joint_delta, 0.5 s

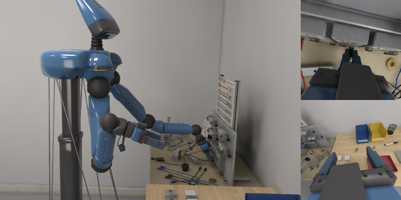R joints 72 9 139 69 -103 -33, 378 -468 402, 92 13 -37, 14 -99 0, 94. L joints 3 35 52 1 -59 -3, 742 246 67, 48 0 -88, 1 -100 0, 14. Torso joints 725. Base. Camera 342 -1674 785, -1 99 -17, 100 1 3

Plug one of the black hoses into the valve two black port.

L500501498500500500515 B500500500
